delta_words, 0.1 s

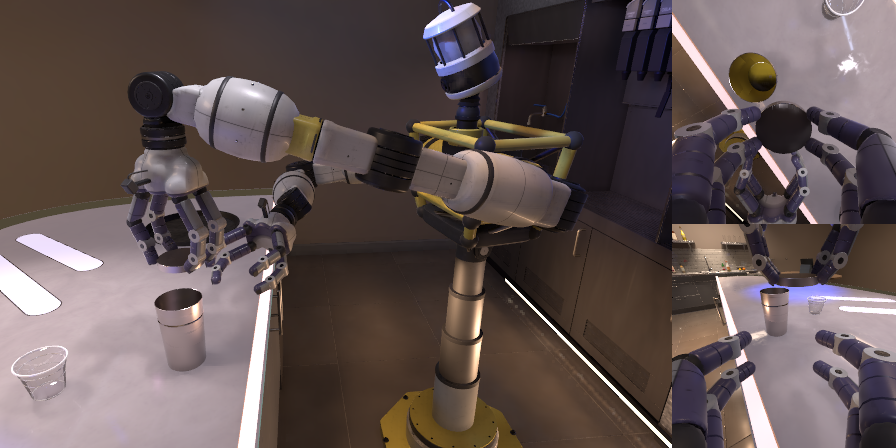R -256 500 998, -37 26 -89, -92 0 38, 105, tips 29 -66 235, 29 65 235, -29 65 235, -29 -65 235. L -343 388 871, 0 100 1, -92 -1 39, 74, tips 31 49 234, 29 -51 234, -29 -52 234, -29 50 234. Camera 595, 0 34 94, 100 0 0

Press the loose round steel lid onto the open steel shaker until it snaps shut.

R left 10 up 1 near 53 tipaway 0 open 1t500500500i500500500m500500500r500500500 L right 11 near 50 tipaway 0 close 15t499476493i500536490m500537490r500465490
